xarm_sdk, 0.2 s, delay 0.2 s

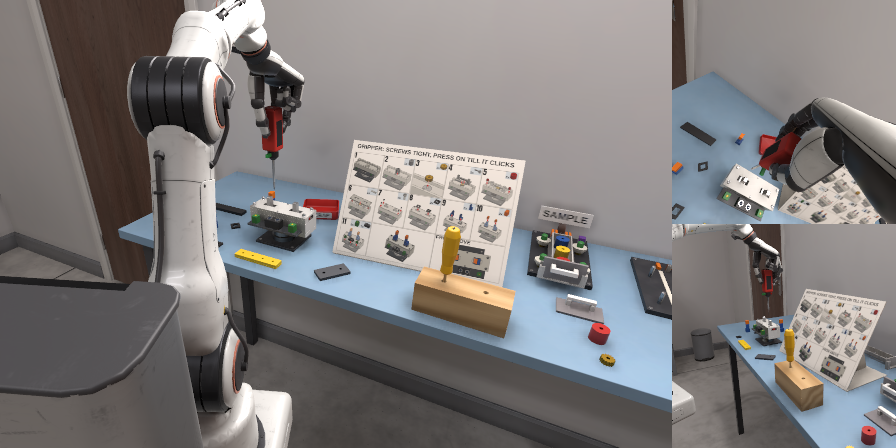R 686 18 1121, 0 -1 -100, 94 -34 0, 35, tips 22 37 176, 33 93 178, 9 93 178, -14 60 79, -31 59 72. Base. Camera -353 -218 1391, 89 6 -46, 8 -100 2
arm.set_servo_cartesian([686.2, 17.7, 1120.6, -179.9, 0.6, 70.2])
arm.set_gripper_position(221)
arm.move_thumb(21.9, 36.6, 176.3)
arm.move_index(33.3, 93.3, 177.6)
arm.move_middle(8.8, 93.4, 178.1)
arm.move_ring(-14.2, 60.3, 79.5)
arm.move_little(-31.0, 59.4, 72.2)
base.move(0.0, 0.0, 0.0)

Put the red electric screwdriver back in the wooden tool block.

arm.set_servo_cartesian([663.5, -78.5, 1139.9, -180.2, 0.6, 69.8])
arm.set_gripper_position(127)
arm.move_thumb(24.7, 72.9, 164.2)
arm.move_index(30.9, 75.3, 171.8)
arm.move_middle(8.0, 75.2, 170.7)
arm.move_ring(-14.4, 60.6, 79.1)
arm.move_little(-30.1, 59.1, 73.0)
base.move(0.0, 0.1, 0.0)
